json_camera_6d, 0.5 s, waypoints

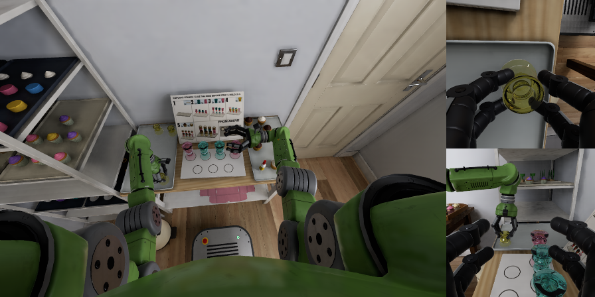R 24 -43 702, -100 8 -5, -9 -83 55, 66, tips 19 -41 146, 18 41 147, -18 41 146, -18 -41 147. L -330 149 795, 7 65 76, 9 75 -66, 25, tips 18 26 147, 18 -15 148, -18 -20 147, -18 19 148. Base. Camera 803, 0 -55 -84
{"right": {"position": [0.024, -0.043, 0.702], "rotation": [-0.002, -0.549, -0.836, -0.092, -0.832, 0.547], "gripper": 0.066, "thumb": [0.019, -0.041, 0.146], "index": [0.018, 0.041, 0.147], "middle": [-0.018, 0.041, 0.146], "ring": [-0.018, -0.041, 0.147]}, "left": {"position": [-0.330, 0.149, 0.795], "rotation": [0.994, -0.113, 0.007, 0.090, 0.750, -0.655], "gripper": 0.025, "thumb": [0.018, 0.026, 0.147], "index": [0.018, -0.015, 0.148], "middle": [-0.018, -0.020, 0.147], "ring": [-0.018, 0.019, 0.148]}, "base": [0.000, 0.000, 0.000]}

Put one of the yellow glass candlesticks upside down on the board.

{"right": {"position": [0.024, -0.043, 0.702], "rotation": [-0.002, -0.549, -0.836, -0.092, -0.832, 0.546], "gripper": 0.066, "thumb": [0.019, -0.041, 0.146], "index": [0.018, 0.041, 0.147], "middle": [-0.018, 0.041, 0.146], "ring": [-0.018, -0.041, 0.147]}, "left": {"position": [-0.330, 0.147, 0.791], "rotation": [0.994, -0.112, 0.008, 0.090, 0.748, -0.657], "gripper": 0.007, "thumb": [0.018, 0.020, 0.145], "index": [0.018, -0.002, 0.143], "middle": [-0.018, -0.011, 0.144], "ring": [-0.018, 0.008, 0.144]}, "base": [0.000, 0.000, 0.000]}
